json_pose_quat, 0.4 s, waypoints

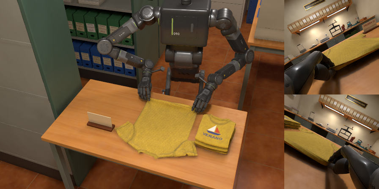R 305 -177 28, 50 19 -85, 87 -10 49, 0, tips 16 43 124, 21 57 127, 3 49 125, -13 50 122, -29 52 109. L 357 111 28, 41 -34 -85, -85 20 -49, 0, tips 17 -42 124, 23 -53 126, 4 -49 125, -13 -51 122, -28 -52 110. Base. Camera 1717 157 1260, -75 -20 -64, -22 98 -5
{"right": {"position": [0.305, -0.177, 0.028], "rotation": [0.108, 0.698, 0.661, 0.254], "gripper": 0.000, "thumb": [0.016, 0.043, 0.124], "index": [0.021, 0.057, 0.127], "middle": [0.003, 0.049, 0.125], "ring": [-0.013, 0.050, 0.122], "little": [-0.029, 0.052, 0.109]}, "left": {"position": [0.357, 0.111, 0.028], "rotation": [0.066, -0.573, 0.771, -0.268], "gripper": 0.000, "thumb": [0.017, -0.042, 0.124], "index": [0.023, -0.053, 0.126], "middle": [0.004, -0.049, 0.125], "ring": [-0.013, -0.051, 0.122], "little": [-0.028, -0.052, 0.110]}, "base": [0.000, 0.000, 0.000]}

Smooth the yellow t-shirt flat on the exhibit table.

{"right": {"gripper": 0.028, "thumb": [0.015, 0.025, 0.124], "index": [0.021, 0.067, 0.125], "middle": [0.005, 0.068, 0.125], "ring": [-0.013, 0.066, 0.122], "little": [-0.028, 0.068, 0.109]}, "left": {"gripper": 0.027, "thumb": [0.015, -0.026, 0.124], "index": [0.021, -0.067, 0.125], "middle": [0.005, -0.067, 0.125], "ring": [-0.013, -0.065, 0.122], "little": [-0.028, -0.068, 0.109]}}
